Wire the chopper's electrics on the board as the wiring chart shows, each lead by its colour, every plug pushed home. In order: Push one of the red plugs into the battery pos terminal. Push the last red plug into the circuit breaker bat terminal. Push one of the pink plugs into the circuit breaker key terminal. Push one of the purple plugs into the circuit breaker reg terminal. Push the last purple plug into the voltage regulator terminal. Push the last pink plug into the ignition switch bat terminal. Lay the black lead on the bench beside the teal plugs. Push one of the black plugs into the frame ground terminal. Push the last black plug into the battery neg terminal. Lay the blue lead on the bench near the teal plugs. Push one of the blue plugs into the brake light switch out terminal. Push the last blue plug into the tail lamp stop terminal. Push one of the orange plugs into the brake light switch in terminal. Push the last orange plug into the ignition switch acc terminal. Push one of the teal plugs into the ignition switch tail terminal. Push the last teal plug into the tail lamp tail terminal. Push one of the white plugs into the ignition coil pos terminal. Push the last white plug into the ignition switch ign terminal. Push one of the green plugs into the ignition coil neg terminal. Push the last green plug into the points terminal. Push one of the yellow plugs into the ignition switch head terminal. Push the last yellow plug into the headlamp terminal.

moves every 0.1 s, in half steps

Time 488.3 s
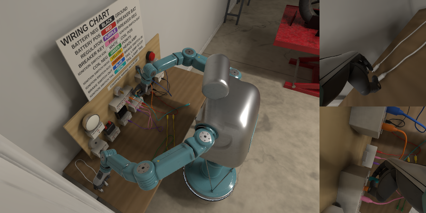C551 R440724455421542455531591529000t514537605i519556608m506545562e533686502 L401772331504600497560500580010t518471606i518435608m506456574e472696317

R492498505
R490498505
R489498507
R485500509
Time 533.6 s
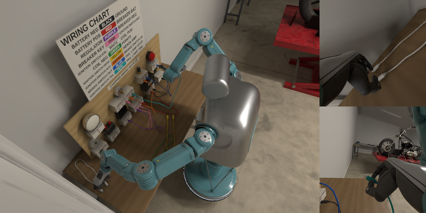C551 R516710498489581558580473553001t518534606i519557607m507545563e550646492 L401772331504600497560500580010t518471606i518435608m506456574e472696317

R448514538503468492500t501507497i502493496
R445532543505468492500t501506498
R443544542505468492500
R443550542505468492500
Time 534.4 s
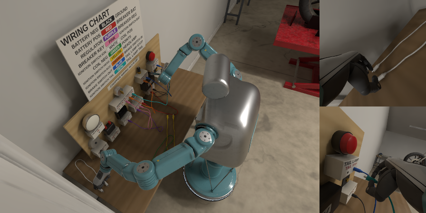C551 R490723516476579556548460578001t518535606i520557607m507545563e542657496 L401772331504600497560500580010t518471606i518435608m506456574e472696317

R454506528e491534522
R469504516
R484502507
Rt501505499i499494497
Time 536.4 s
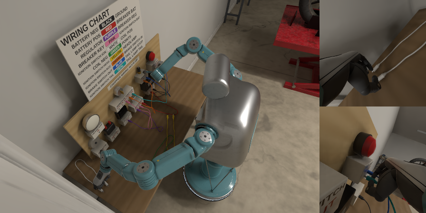C551 R480724521481584551541459582001t519534606i518556608m507545563e539663498 L401772331504600497560500580010t518471606i518435608m506456574e472696317

hold
R496498502
Rt500505498i501494496
R497500501t500506498i501493496
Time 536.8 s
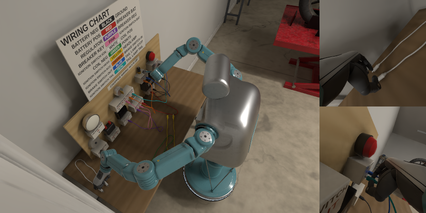C551 R480724521481584551541459582001t519534606i518556608m507545563e539663498 L401772331504600497560500580010t518471606i518435608m506456574e472696317

Rt501507497
Rt501508497i502492495
Rt501509496i502491494
R497500501t502514493i503486491
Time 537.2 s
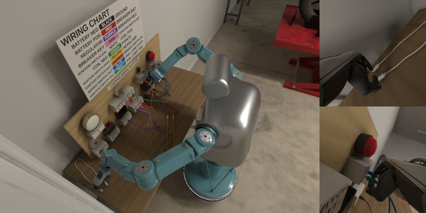C551 R480724521481584551541459582001t518535606i519557608m507545563e539663498 L401772331504600497560500580010t518471606i518435608m506456574e472696317

R493502503t502519489i504481486
R492502505t503520489
R491504504i505480486
R490502505
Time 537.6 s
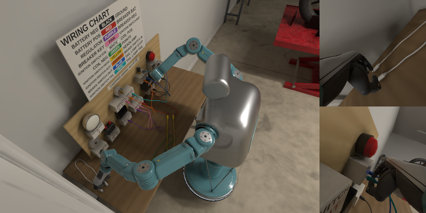C551 R479724521481584551541459582000t518535606i518557608m507545563e539664498 L401772331504600497560500580010t518471606i518435608m506456574e472696317

R489502507t503520488
R486500508
R486500508e497512505
R489500507
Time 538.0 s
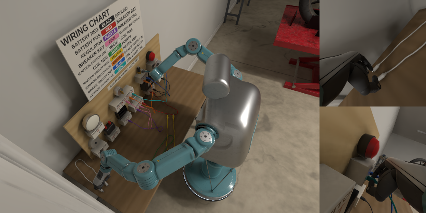C551 R478724522481584551541459582000t518535606i518557608m507545563e538665498 L401772331504600497560500580010t518471606i518435608m506456574e472696317

hold
hold
R493500503t504518490i505481486m500501499
R497500501t504516492i504483488
R501500498t503514493i503485489
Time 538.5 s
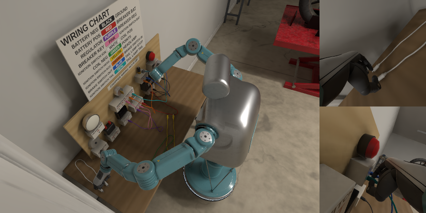C551 R478724522481584551541459582001t518535606i518557608m507545562e538665499 L401772331504600497560500580010t518471606i518435608m506456574e472696317

R505500496t503512494i503486490
Ri503487491
Rt501511495
Rt501510495i503488492
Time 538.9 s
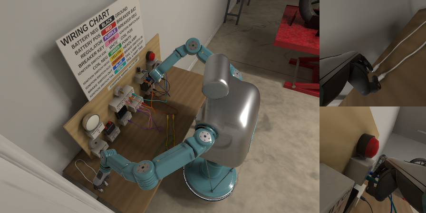C551 R478724522481584551541459582001t519535606i518557608m507545562e539665499 L401772331504600497560500580010t518471606i518435608m506456574e472696317

hold
Rt501507497i502491495
Rt500503499i501497498
Rt500499500i500501500
hold
Rt500498500i500502500
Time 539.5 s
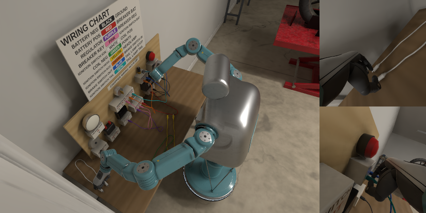C551 R479724522481584551541459582003t519534607i518558609m507545562e539665499 L401772331504600497560500580010t518471606i518435608m506456574e472696317

Rt500497501i500502500
Rt499494500i499507499m500499502
Rm500498506
Rt499498499m500498507
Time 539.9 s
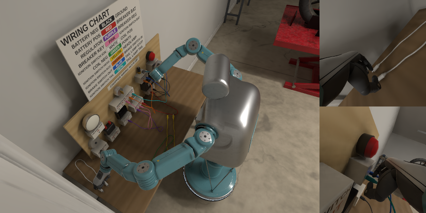C551 R479724521481584551541459582011t518528607i518565608m507544566e539665499 L401772331504600497560500580010t518471606i518435608m506456574e472696317

Ri500501500m500499507
R501498498t499501500m500500506
R505488492
R512478481
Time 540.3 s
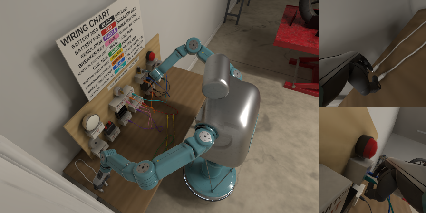C551 R479722520481584551541459582010t518529606i518565608m507543573e539664499 L401772331504600497560500580010t518471606i518435608m506456574e472696317

R523470474496500502500
R530470474492500505500
R535478482485500512500m500500501
R537490490479502518500
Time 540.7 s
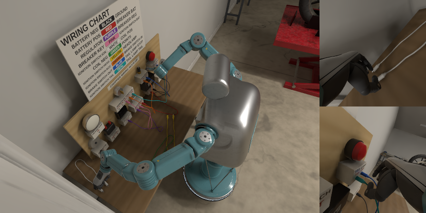C551 R486717515475586545543468585010t517529607i518565608m507543574e545658501 L401772331504600497560500580010t518471606i518435608m506456574e472696317

R539496498475502522500
R539498505473500521500
R541496514473500521500
R542496519475500522500
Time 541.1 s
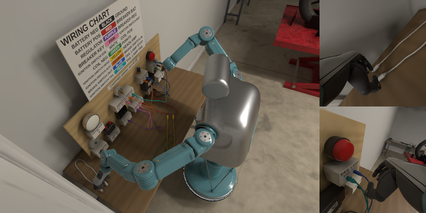C551 R494716516461588528546492588010t517529607i518565608m507543574e558656512 L401772331504600497560500580010t518471606i518435608m506456574e472696317

R543498522475502522500
R545500526475502522500
R546500529474500524500
R550500529473500521500
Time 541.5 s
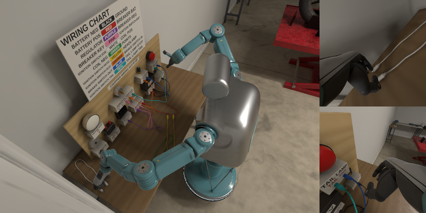C551 R503716521447584512546517587010t517529607i518565608m507543574e576660524 L401772331504600497560500580010t518471606i518435608m506456574e472696317

R552502530473500521500
R552504530475500522500
R555502529473500521500
R556504530472498518500
